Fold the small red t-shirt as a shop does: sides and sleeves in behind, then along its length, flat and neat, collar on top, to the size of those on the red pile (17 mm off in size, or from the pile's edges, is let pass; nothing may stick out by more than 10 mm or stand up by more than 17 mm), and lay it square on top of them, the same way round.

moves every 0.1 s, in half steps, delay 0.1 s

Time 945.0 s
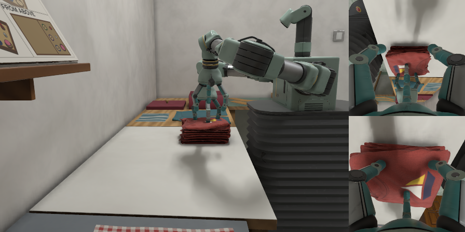C511 R536569584500600497586498448101t500442647i550529646m449529646e548514655 L533545537500599517410508456099t500558647i550471647m450471647e555500462

R503508503499502502500
R505508504
R505508502499504502500
Rm501500500
R505508502499504502500
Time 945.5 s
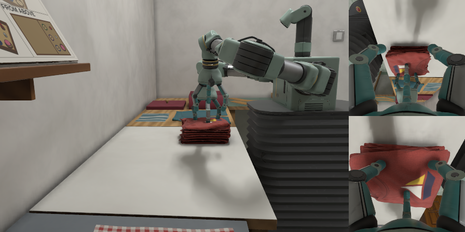C511 R536569584500600497585498448100t500442647i550529646m449529647e548514655 L533545537500599517410508456099t500558647i550471647m450471647e555500462

R507508503
R507508503499504502500
hold
R507508503499504502500t500501500i501501501
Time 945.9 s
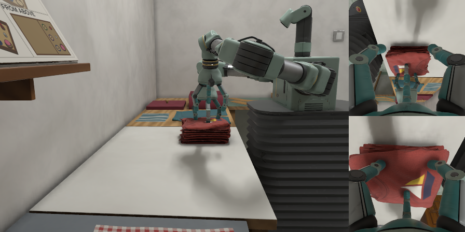C511 R537569584500600497584498446100t500441646i549528646m449529647e548514655 L533545537500599517410508457099t500558647i550471647m450471647e555500462

R507508503
R509508504499504502500i502502501
hold
R507508503499504502500i503504501
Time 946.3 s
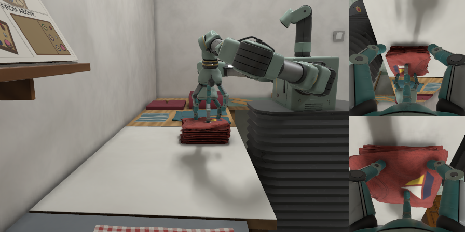C511 R537569585500600497583498445099t500442646i549527647m449529647e548514655 L533545537500599517410508457099t500558647i550471647m450471647e555500462

R507508503t500501501
Ri504505501m502500500
Ri505506501
hold
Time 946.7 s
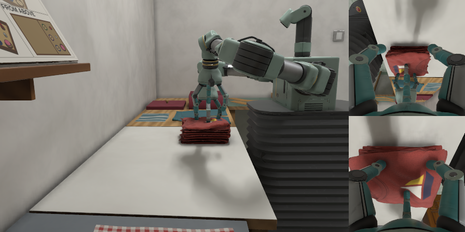C511 R537569585500600497583498444098t500442647i548527647m450529647e548513656 L533545537500599517410508456099t500558647i550471647m450471647e555500462

Ri506507500
hold
Rt500500499i506508500
Ri506508500
Ri507508500
R508510501498502504500i507508500
R510514502i507509499
R513514501497504503500i508509499m501499500
R513514501
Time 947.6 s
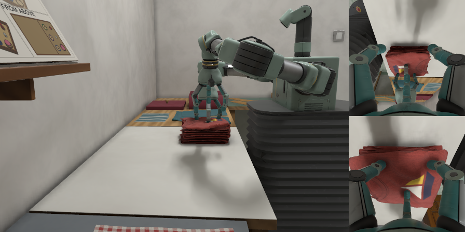C511 R538569585499600497582499443098t500442646i549527646m450529647e548513656 L533545537500599517410508456099t500558647i550471647m450471647e555500462

R513512501i508510500
R513512501i509510500
R513512501i509511500
R513512501498504504500
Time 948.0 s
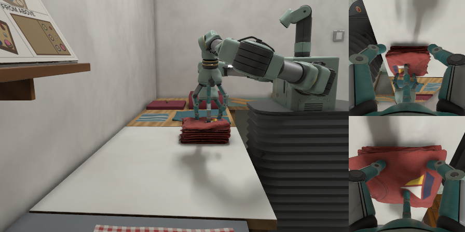C511 R538569585500600496582498443098t500442646i549527646m450529646e548514656 L533545537500599517410508456099t500558647i550471647m450471647e555500462

R513512501t500500501i510512500
R513512499
Ri510513500
Ri510513500m501501500
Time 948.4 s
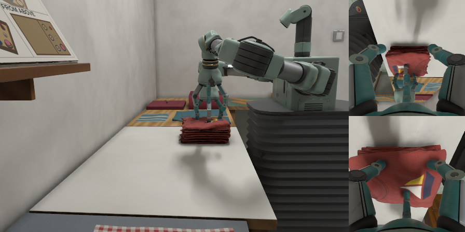C511 R539569585499600497581499442099t500441647i550528646m450528646e548513656 L533545537500599517410508457099t500558647i550471647m450471647e555500462

Rt500501500
R511514500
Ri510513499
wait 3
Rt500501499
hold
hold
Rt500501500
hold
Rm500501501
hold
Rt500501501
Ri510512500
hold
Rm501501500
R511514500
Rt500501500i505505500m501500500
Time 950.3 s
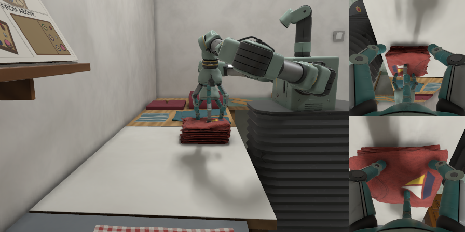C511 R539569585499600497581498442100t500443647i551530647m450529647e548513656 L533545537500599517410508456099t500558647i550471647m450471647e555500462

Rt500505500i496498500m505497500
Rt500508500i491494500m510494500
Rm509495499
Ri494498501m506497500
Rm502500500
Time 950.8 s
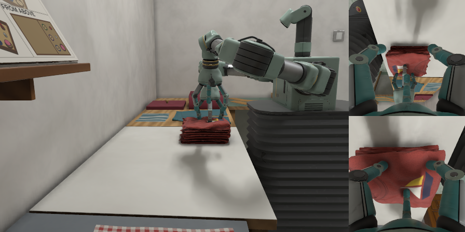C511 R540569585500600497581498442088t500447647i547525646m456525647e548513656 L534545537500599517410508456099t500558647i550471647m450471647e555500462

Rt500503500
R502510501i496500501
R502504501i497500501m500501500
R502498501
R503490499
R504482500
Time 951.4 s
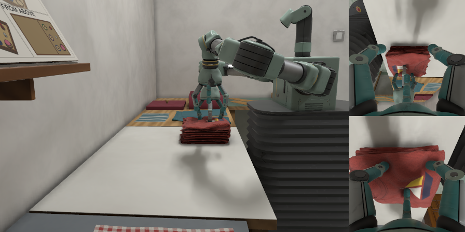C511 R540568585499600497581498442087t500449647i547526646m457525647e549513656 L533545537500599517410508456099t500558647i550471647m450471647e555500462

R504472500
R504470500
R503474499e501490498
R502484501t500494500i503502500m495502500
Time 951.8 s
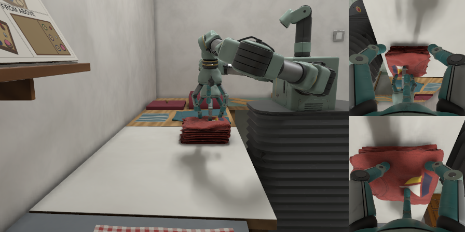C511 R540565585498600496581499441084t500451647i544525647m457525647e549510657 L533545537500599517410508457099t500558647i550471647m450471647e555500462

Rt500491500i506504500m493504500
hold
hold
hold
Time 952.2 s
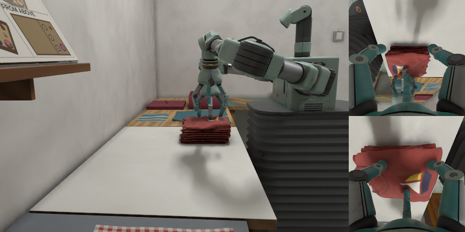C511 R540564585498600496581499441099t500442647i549529647m451529647e549510657 L533545537500599517410508456099t500558647i550471647m450471647e555500462

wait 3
R497478501501500498500t500499500i502501500m498501500
R493460501503498497500t500490500i509505500m491505500
R489448504t500485500i515509500m485508500
R493448506503496497500
